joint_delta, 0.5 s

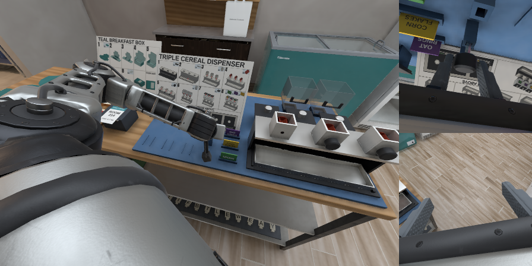R joints 124 76 -82 131 -114 101 -136, 414 -356 462, 77 -36 -53, -18 -92 36, 110. L joints 60 68 -90 129 21 -82 102, 419 318 92, 58 33 -74, -49 87 0, 39. Torso joints 488. Base. Head 45 46. Camera 97 57 512, 49 49 -72, 71 -71 0

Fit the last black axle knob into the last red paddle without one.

L507505508508512494492484 B500500500
